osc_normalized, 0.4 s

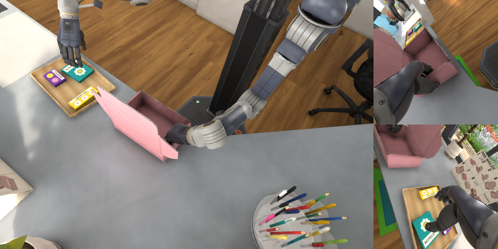R 516 -422 888, -3 -3 -100, 75 66 -5, 75, tips 15 2 125, 21 92 126, 4 92 125, -13 93 122, -28 94 108. L 480 85 788, 0 5 -100, -8 100 5, 4, tips 16 -50 123, 21 -69 124, 4 -69 124, -13 -69 121, -27 -68 109. Base. Camera 808 282 1554, -45 -26 -86, -65 75 11

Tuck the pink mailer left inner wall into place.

[0.194, -0.237, -0.035, 0.016, -0.025, -0.450, -0.56, 0.000, 0.000, 0.000, 0.000, 0.000, 0.000, 0.000, 0.000, 0.000, 0.000, 0.000, 0.000, 0.000, 0.000, 0.000, 0.019, 0.013, 0.003, 0.003, 0.000, -0.009, 1.00, 0.000, 0.000, 0.000, 0.000, 0.000, 0.000, 0.000, 0.000, 0.000, 0.000, 0.000, 0.000, 0.000, 0.000, 0.000, 0.000, 0.000, 0.000]
